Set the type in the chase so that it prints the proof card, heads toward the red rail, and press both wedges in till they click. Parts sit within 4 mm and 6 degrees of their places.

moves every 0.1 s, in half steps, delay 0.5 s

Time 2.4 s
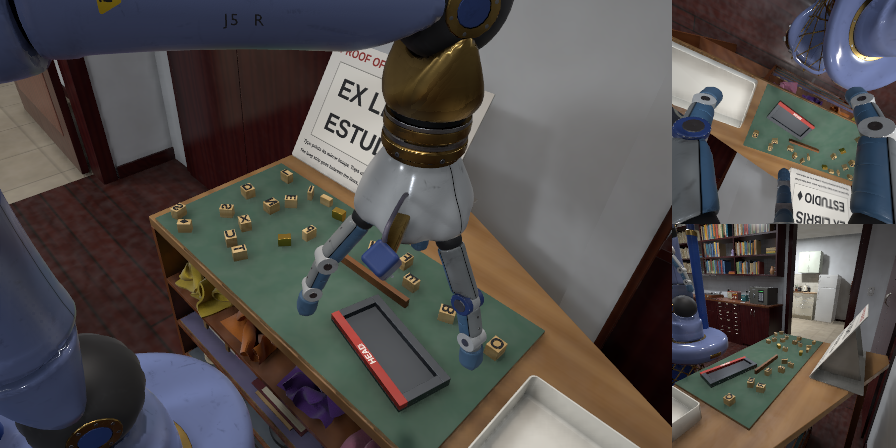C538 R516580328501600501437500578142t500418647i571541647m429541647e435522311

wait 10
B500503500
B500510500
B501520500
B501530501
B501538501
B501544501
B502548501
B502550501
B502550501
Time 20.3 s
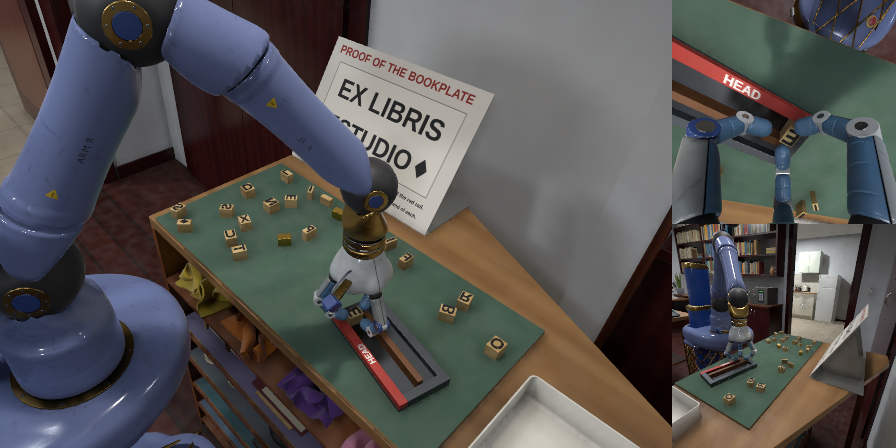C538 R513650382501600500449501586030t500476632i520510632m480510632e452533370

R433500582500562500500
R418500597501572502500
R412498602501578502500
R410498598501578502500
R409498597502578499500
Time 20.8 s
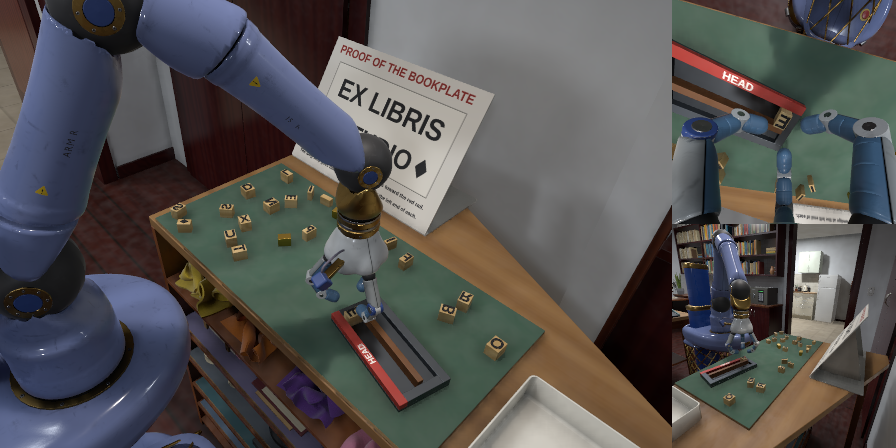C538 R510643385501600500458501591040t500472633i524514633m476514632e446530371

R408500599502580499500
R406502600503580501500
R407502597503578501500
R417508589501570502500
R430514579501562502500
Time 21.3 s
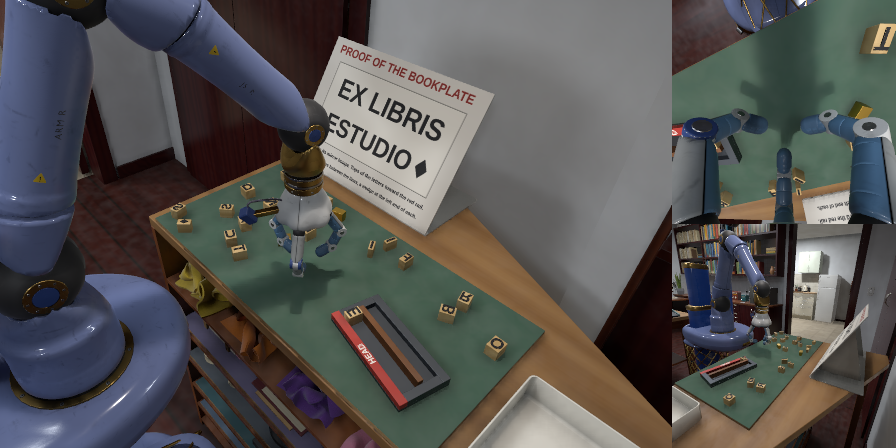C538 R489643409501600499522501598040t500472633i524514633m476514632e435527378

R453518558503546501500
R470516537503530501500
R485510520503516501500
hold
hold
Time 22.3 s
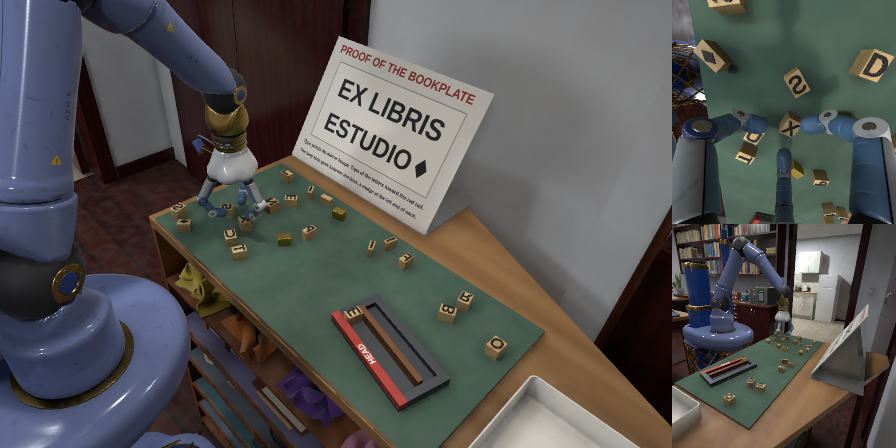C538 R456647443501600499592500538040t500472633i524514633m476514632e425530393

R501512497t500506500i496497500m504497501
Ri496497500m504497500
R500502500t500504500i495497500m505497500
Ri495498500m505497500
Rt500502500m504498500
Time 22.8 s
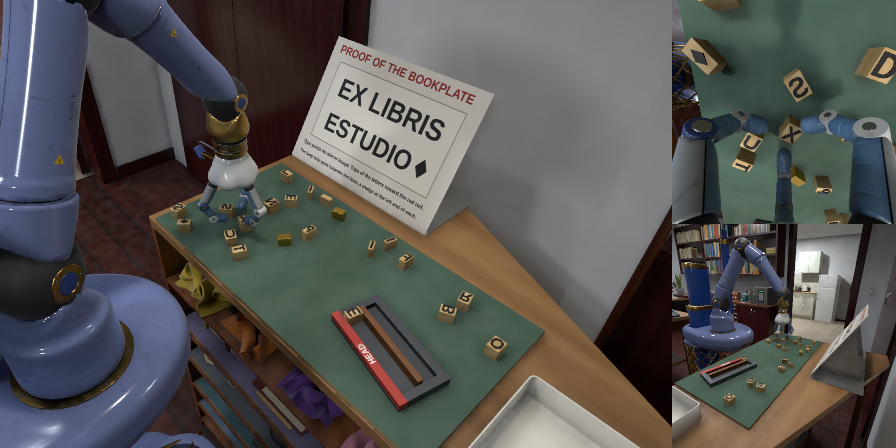C538 R457651443500600499593500538040t500472633i524514633m476514632e426531395

Rt500499499i498499498m502499498
Rt500501498i495498496m505498496
Rt500503497i492496495m508496495
R500498500m508497495
R502496499
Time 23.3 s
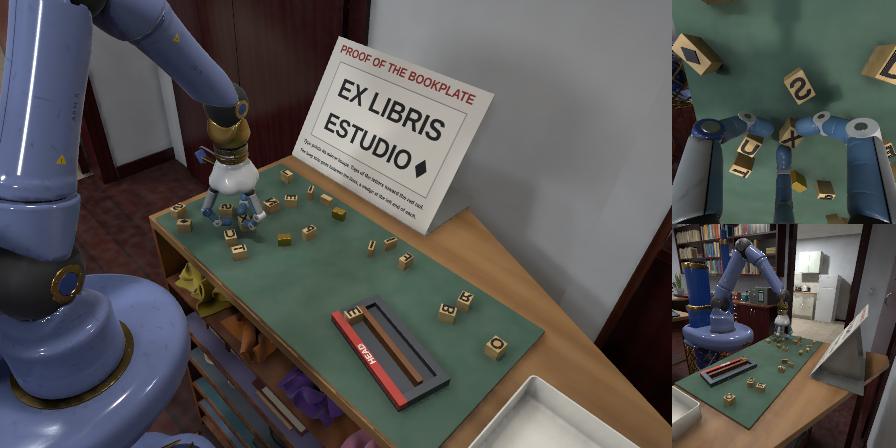C538 R457653443501600499593500538028t500479633i519511633m480511633e426532396

R502490499
R500480500
R505468496500496500500
R510458489500492500500
R527454471500480500500
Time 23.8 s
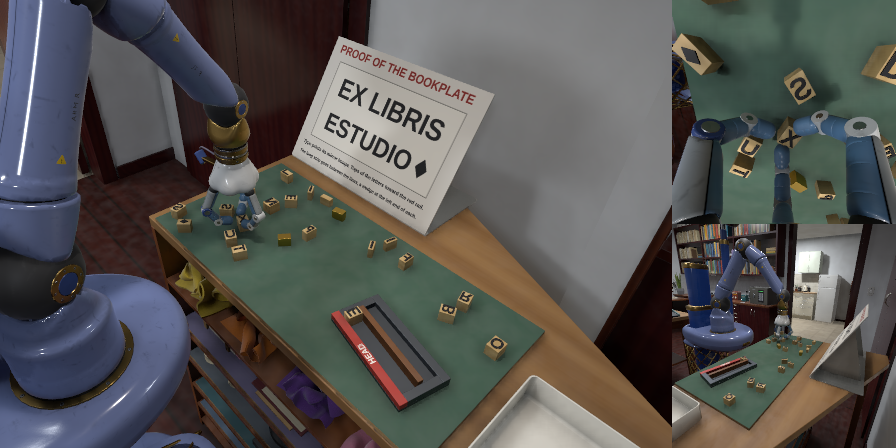C538 R457653443500600499593500538024t500482630i519508632m480508632e426532396

R543456453500464500500
R560472432498450501500
R572490416498440501500
R579498406500434500500
R580498404499432498500
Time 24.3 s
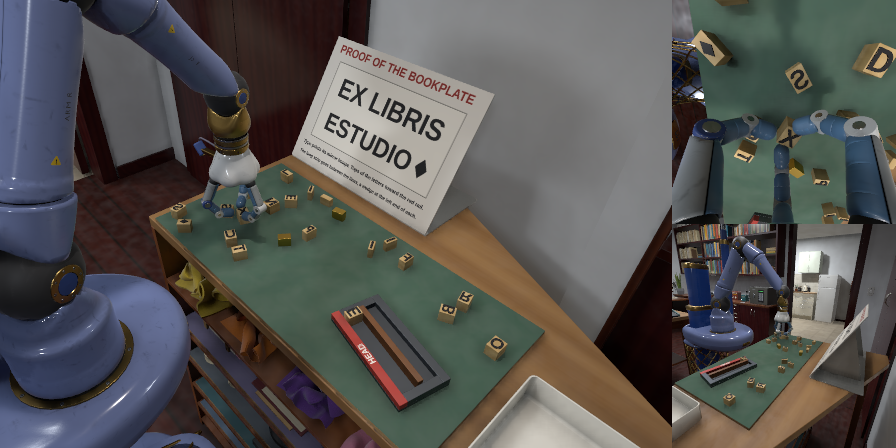C538 R458646442501600500592500540024t500482630i519508632m481508632e425529391

R580498404497432499500
R581498406497432499500
R582498407499434498500
R580498408499434498500
R582498407499432498500e539510489
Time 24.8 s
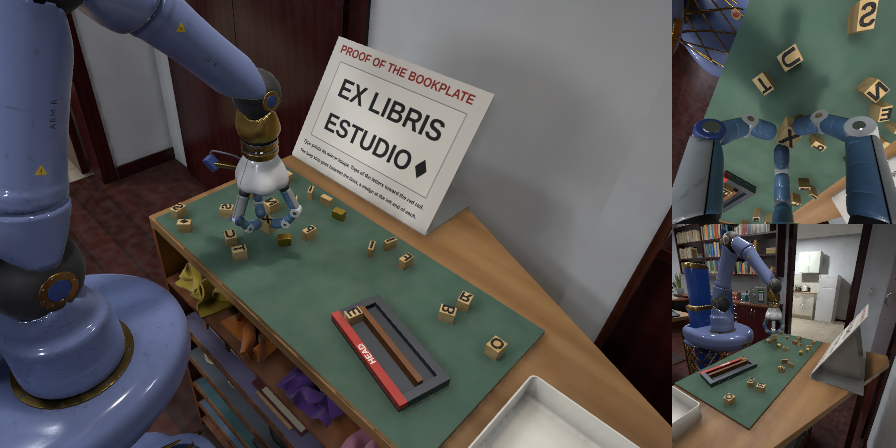C538 R474640424500600500564499577024t500482630i519508632m481508632e428526380

R582500407497432499500
R572508416497438499500
R561518425499446498500
R548520444499460498500
R530518465499472498500
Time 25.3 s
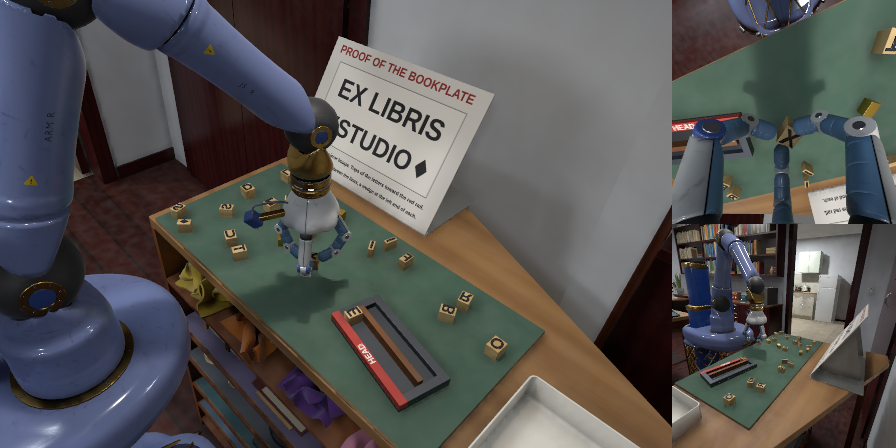C538 R496640399501600501507499600024t500482630i520508632m481508632e436527373

R516512482499484498500
R506506493
hold
hold
hold
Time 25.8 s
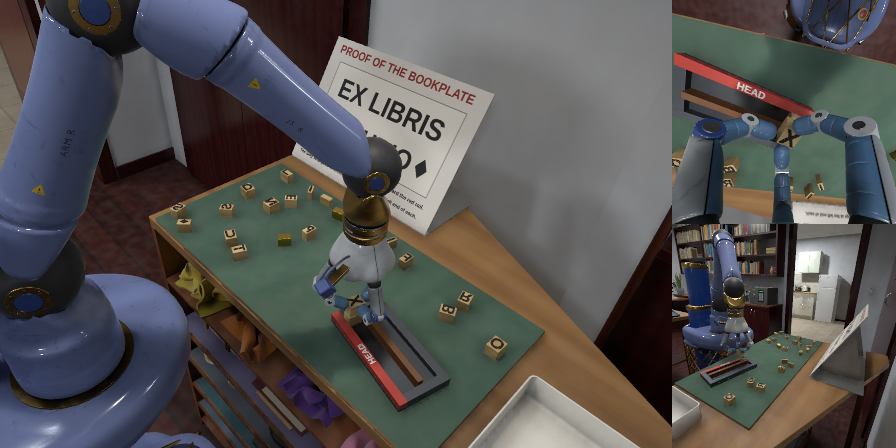C538 R513642378500600501456499590024t500482630i519508632m481508632e448531370

hold
R500508500499502503500
R499518503498504505500
R499520503
R501514502
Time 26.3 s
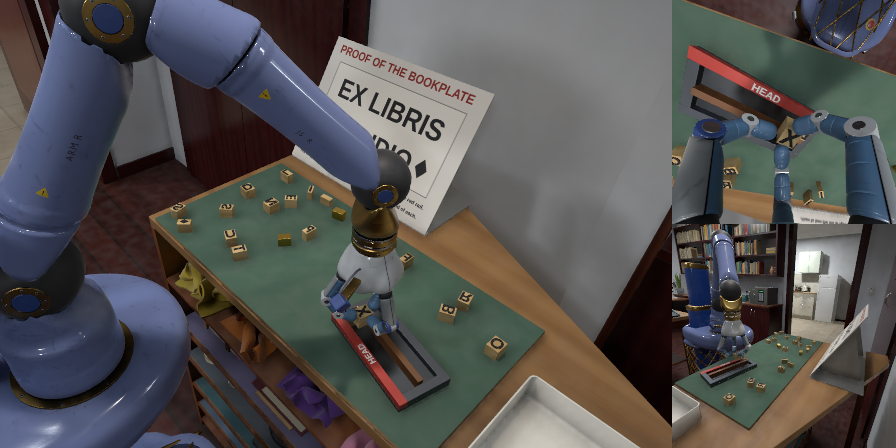C538 R516644376501600501450500587024t500482630i520508632m481508632e450532369

R502508504
R503504507
R503506507
R502508504
R498510501
R496510500
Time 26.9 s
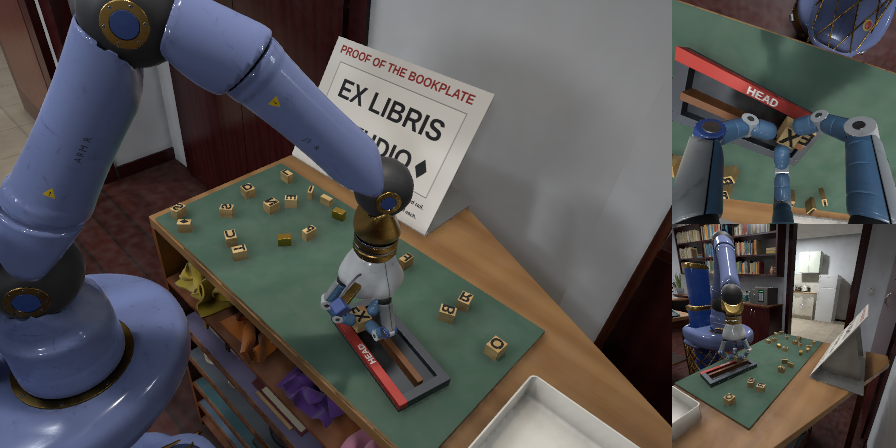C538 R515648376498600500451499587024t500482630i520508632m481508632e453534370

R496508500
R498504501
R498502501
hold
hold
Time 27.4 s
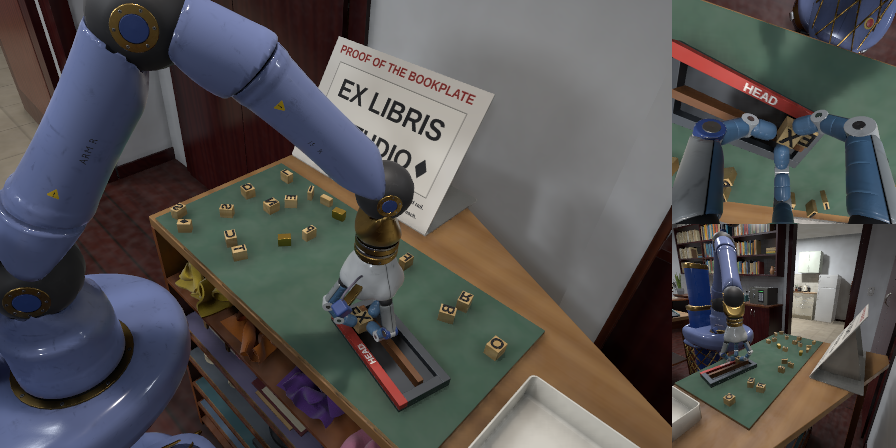C538 R516650378498600500451499587024t500482630i520508632m481508632e454535371

R500500500i492499496
Rt500498501i495500498m505500498
Rt500494502i499503499m501503499
R500496500t500494502i501504500m499504500
R500486500t500492502i505506501m495506501
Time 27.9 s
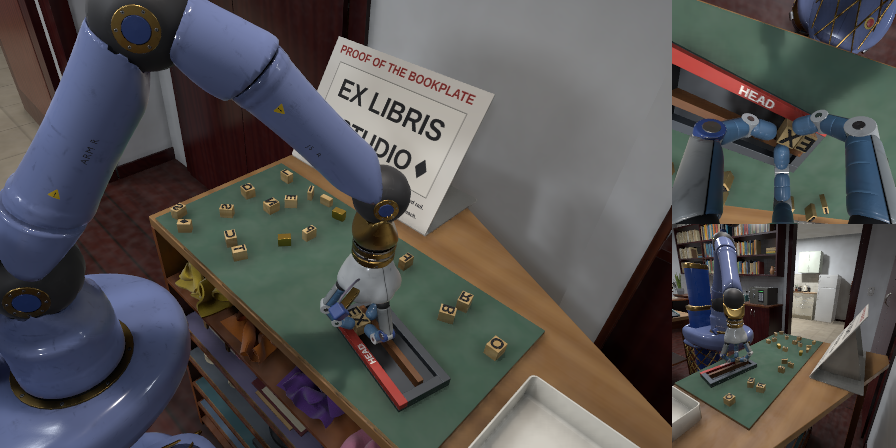C538 R515651378498600500451499587024t500482630i519508632m481508632e455535371

R498476501i506505501m494505501
R497468508500502500500i504503500m496503500
R495464519500508500500m499501500
R492474541500518500500
R489486566500526500500
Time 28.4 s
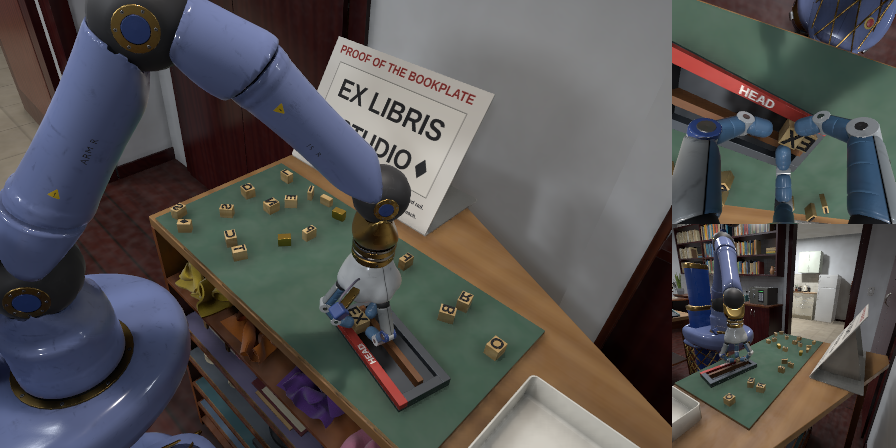C538 R515650378498600500451499587029t500477632i520511632m480511632e455535371

R484496592500536500500
R479500612500544500500
R479500621502546499500
R477500622502548499500
R478502619500548500500
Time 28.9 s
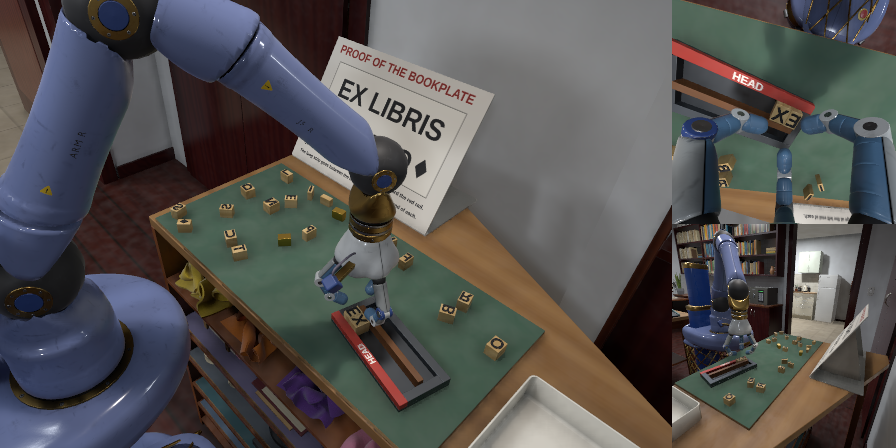C538 R514643384499600500460500591040t500472633i525514632m476515633e450532372

R477502617499546498500
R477504617501546497500
R475502618502548499500e485526566
R475502618502548499500
R475502618502546499500
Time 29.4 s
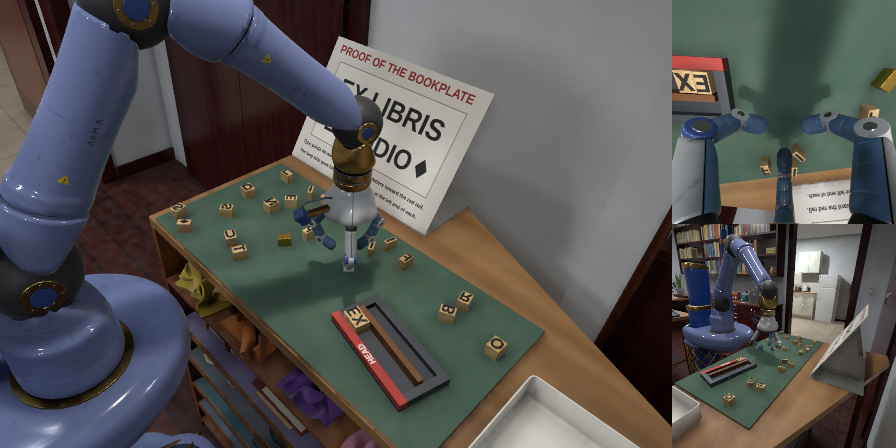C538 R508643414499600500499500600040t500472633i525514632m476515633e448534384

R480508605502542499500
R487514589502536499500
R489516566502526499500
R493514544502518499500
R498508520
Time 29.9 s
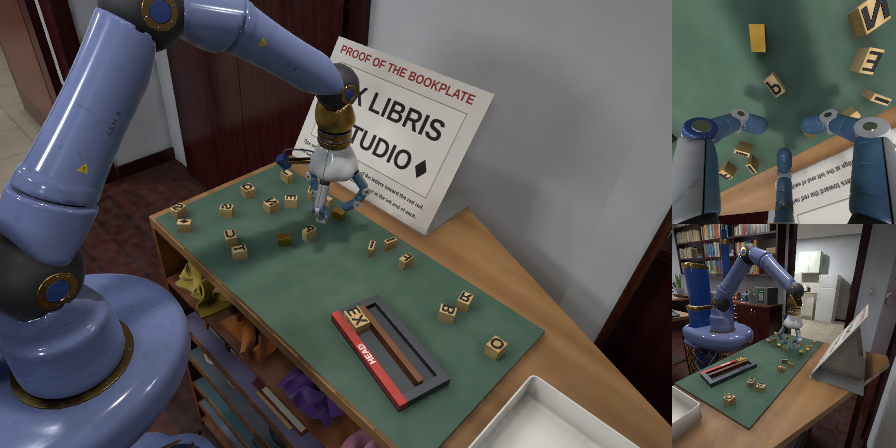C538 R502644445500600499541501591040t500472633i525514632m476515633e445541401

R501504506
hold
R500498500500500500500
hold
hold
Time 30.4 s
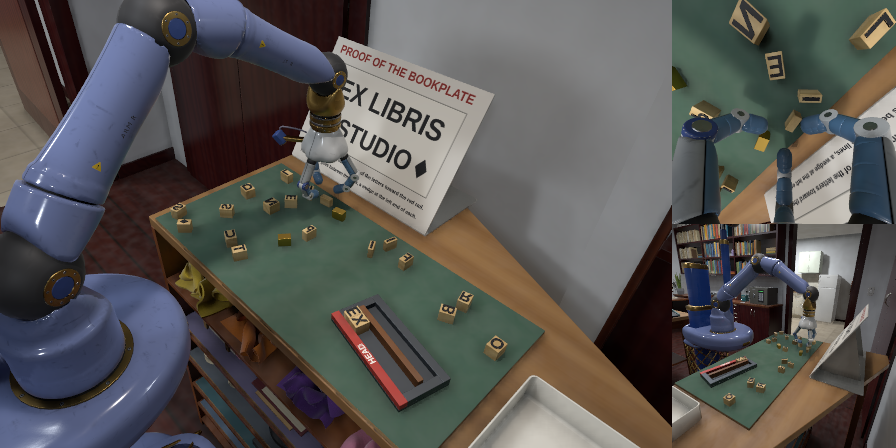C538 R499647464500600499563500577040t500472633i525514632m476515633e444550413

R499520498500498500500
R499536498500496500500
R499534498500496500500
R499522498t500504500i498499500m502498500
R500512500t500506500i496498500m504497500
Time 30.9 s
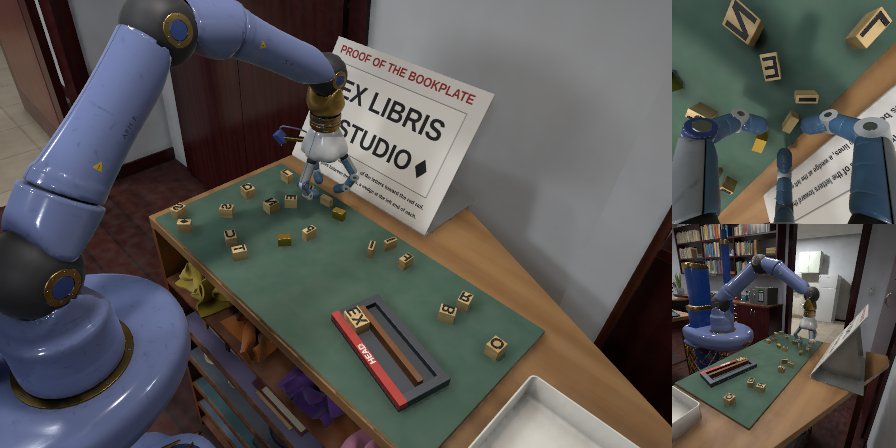C538 R499647464500600499564500577040t500472633i525514632m476515633e444551414

Rm504497500
Rt500503500i496498500m504497500
R499504498t500502500i497497500m504497500
Rt500502500i497497500m504498500
Rt500503500i497496500
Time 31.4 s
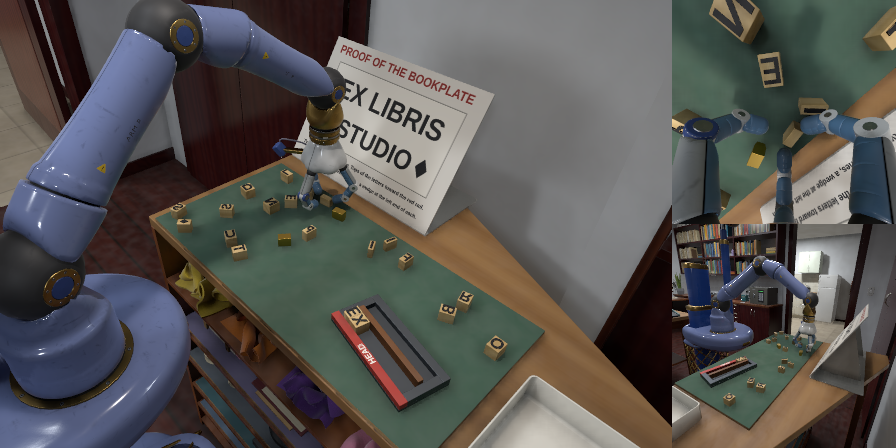C538 R498654464500600499562500579037t500474633i524514632m477514633e445553415

Rt500500499i498497499m502499498
Rt500501498i495496497m505498497
Rt500502497i493495495m507497495
Ri493495496
hold
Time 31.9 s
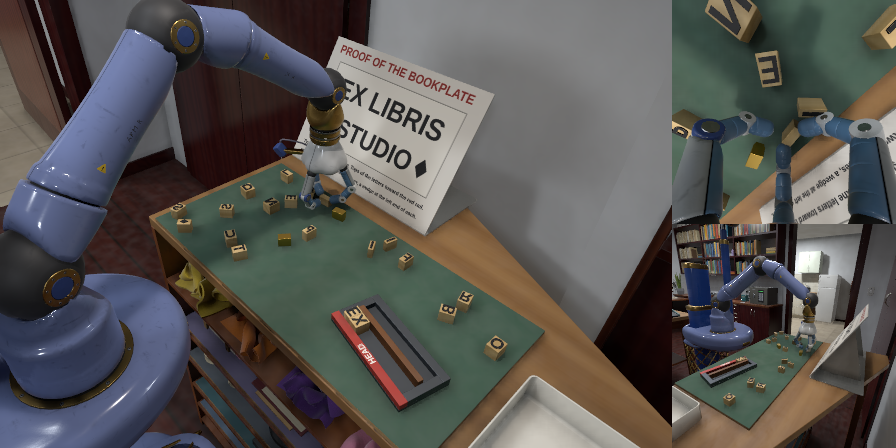C538 R499654464501600500562500578028t500479633i520513633m482510633e446553415

hold
hold
hold
R500498500
R500496500
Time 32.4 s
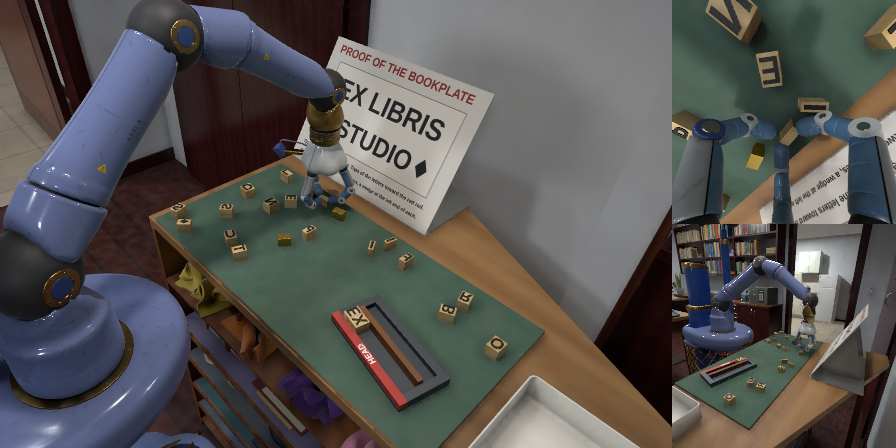C538 R499654464500600500562500578024t500482630i521511632m482507631e446553415

R500488500
R501478497
R503466492500496500500
R505456481500492500500
R509452455500482500500
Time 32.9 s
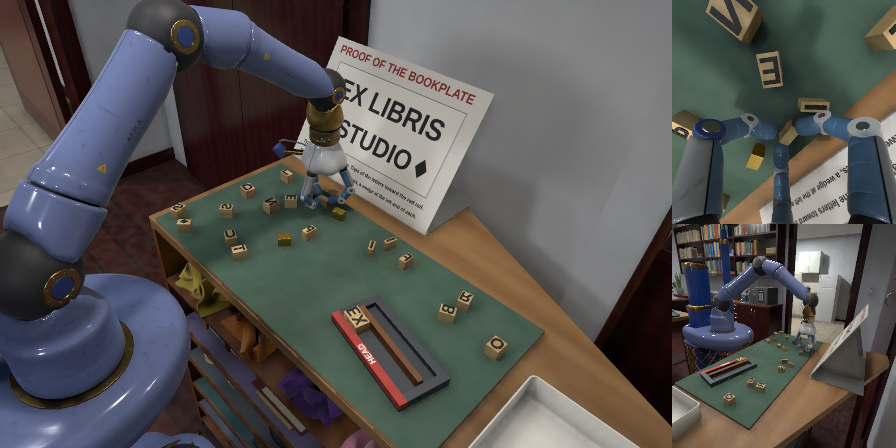C538 R498654464500600499562500579024t500482630i521510632m482507631e445553415

R514456426500472500500
R522476401500462500500
R526494384498454501500
R527502377498450501500
R526500375498450501500
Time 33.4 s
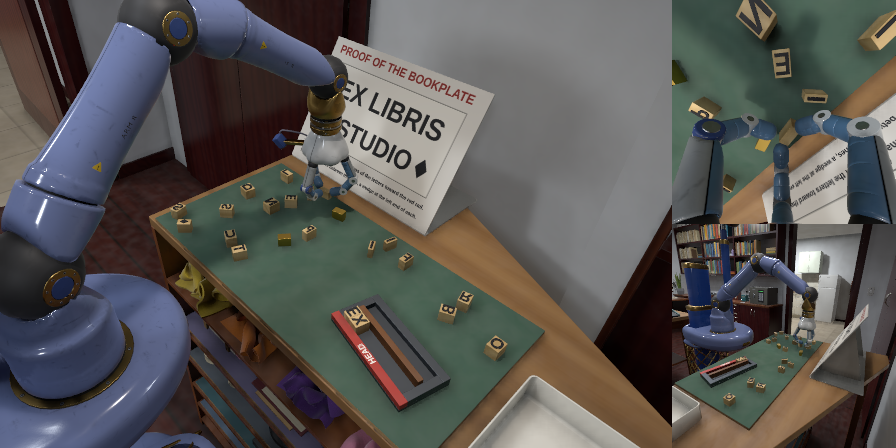C538 R499646461501600500558500581024t500482630i521510632m482507631e444550412

R526500375498450501500
R527500372498450501500
R525498373498450501500
R524496376498450501500e504486450
R526498375500450500500e505490452
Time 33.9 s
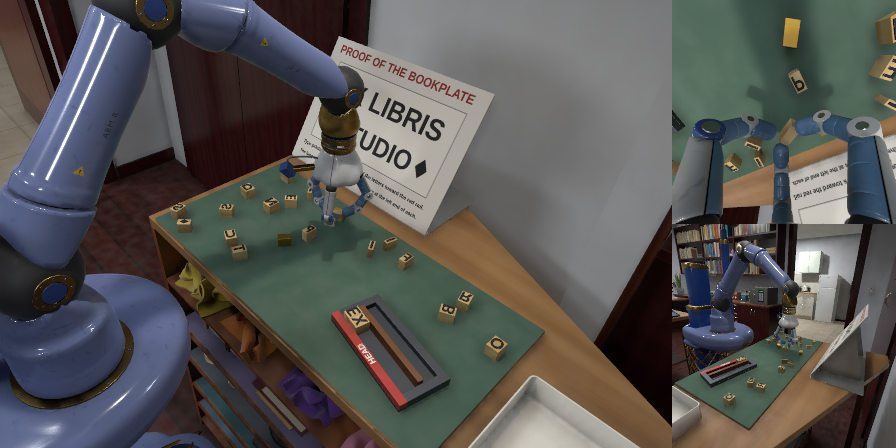C538 R505642433501600501523499597024t500482630i521510632m482507631e446539396

R525502378500450500500
R523506387498454501500
R520512406497462499500
R515516430497472499500
R509514455498482501500
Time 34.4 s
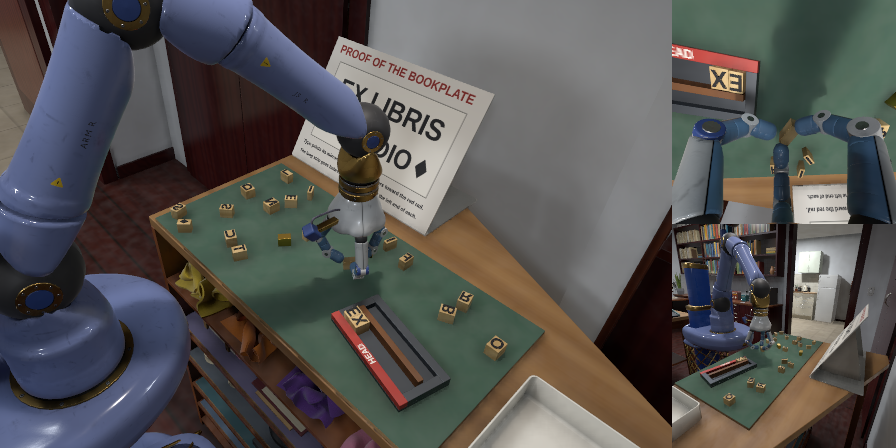C538 R512642400501600501477499597024t500482630i521510632m482507631e448533380

R503510477500490500500
hold
hold
hold
hold
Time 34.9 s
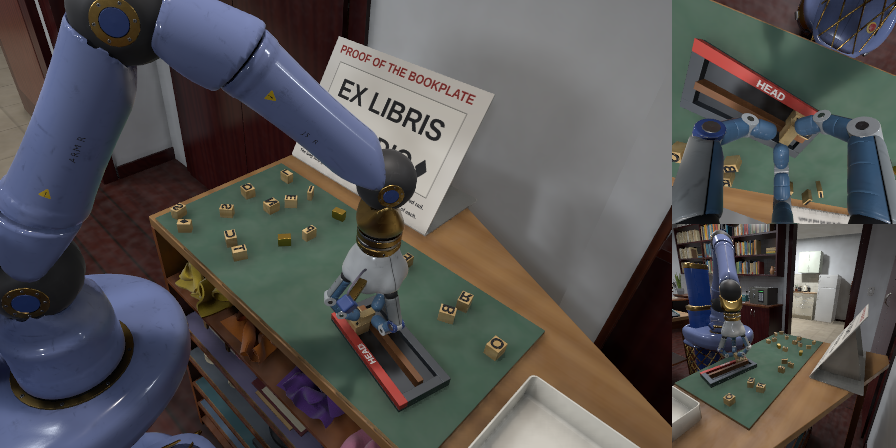C538 R517644375500600501445500584024t500482630i521510632m482507631e451533369

R500508500496502500500
R501516502491504500500
R500516504494504501500
R500512504
R502508504
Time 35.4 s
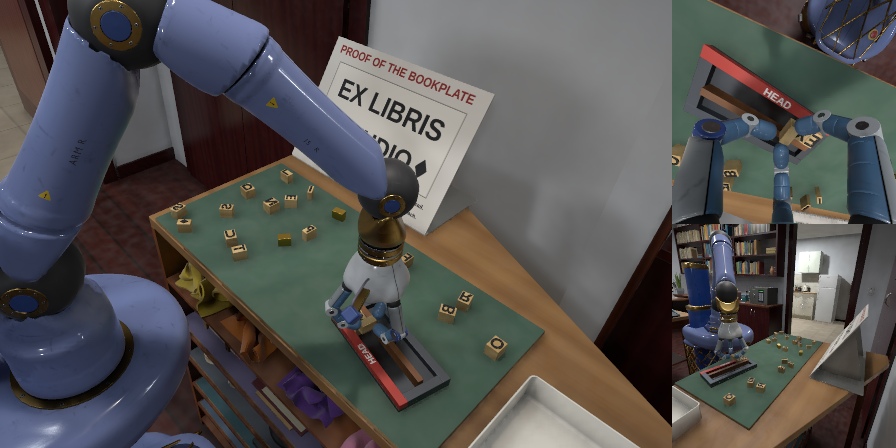C538 R517645373500600501443499582024t500482630i521510632m482507631e452533368

R503506507
R503508507
R502510504
R499508503
R498506501
